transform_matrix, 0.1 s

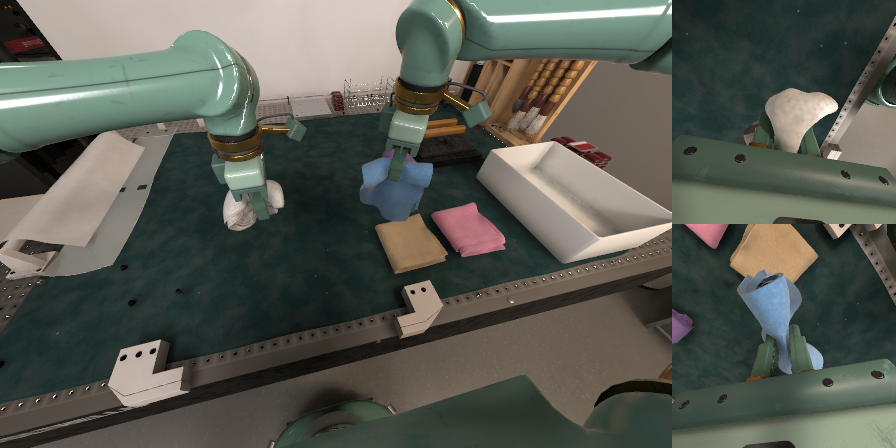R 492 -207 1030, 5 1 -100, -84 54 -4, 14. L 491 50 990, 1 0 -100, -100 -3 -1, 18. Base. Camera 175 -18 1289, 63 -15 -76, -23 -97 0
right matrix: -0.542 -0.839 0.052 0.492 -0.840 0.543 0.008 -0.207 -0.035 -0.039 -0.999 1.030; gripper: 0.014
left matrix: 0.032 -0.999 0.006 0.491 -0.999 -0.032 0.005 0.050 -0.004 -0.006 -1.000 0.990; gripper: 0.018
base: 0.000 0.000 0.000

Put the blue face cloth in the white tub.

right matrix: -0.427 -0.902 0.065 0.502 -0.904 0.428 0.004 -0.228 -0.032 -0.057 -0.998 1.038; gripper: 0.009
left matrix: 0.030 -1.000 0.004 0.480 -1.000 -0.030 0.004 0.036 -0.003 -0.004 -1.000 0.990; gripper: 0.013
